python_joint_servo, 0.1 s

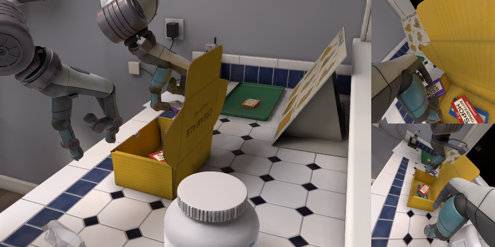R joints 96 47 -68 98 97 -63 -25, 737 -104 168, 3 8 -100, 33 94 9, 31, tips 21 22 154, 22 93 154, 9 54 93. L joints 120 37 -104 102 63 -100 122, 763 180 135, 1 0 -100, -54 -84 -1, 24, tips 25 -27 134, 25 -88 136, 9 -55 79. Torso joints 488. Base. Camera 1149 -580 474, -39 82 -41, 90 43 0
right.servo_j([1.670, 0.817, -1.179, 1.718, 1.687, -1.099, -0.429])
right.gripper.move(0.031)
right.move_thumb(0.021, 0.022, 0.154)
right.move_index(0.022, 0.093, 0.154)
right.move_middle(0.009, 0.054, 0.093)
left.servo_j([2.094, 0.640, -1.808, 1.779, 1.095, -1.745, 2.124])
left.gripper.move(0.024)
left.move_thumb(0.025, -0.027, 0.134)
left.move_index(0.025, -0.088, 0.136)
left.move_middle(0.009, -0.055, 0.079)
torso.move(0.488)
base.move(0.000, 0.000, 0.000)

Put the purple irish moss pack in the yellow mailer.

right.servo_j([1.670, 0.816, -1.180, 1.717, 1.686, -1.099, -0.428])
right.move_index(0.021, 0.093, 0.154)
left.servo_j([2.058, 0.561, -1.813, 1.753, 1.083, -1.728, 2.149])
left.gripper.move(0.009)
left.move_thumb(0.025, -0.031, 0.132)
left.move_index(0.025, -0.081, 0.134)
